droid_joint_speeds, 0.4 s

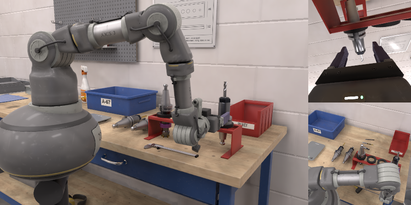R joints 27 72 10 103 -70 -83 1, 591 24 153, 70 71 6, -71 70 -1, 75. Torso joints 305. Camera 213 -920 397, 15 97 -20, 99 -15 0

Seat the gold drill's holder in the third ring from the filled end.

[-0.14, -0.38, -0.17, 0.41, -0.32, 0.21, 0.05, 0.07, 0.000]
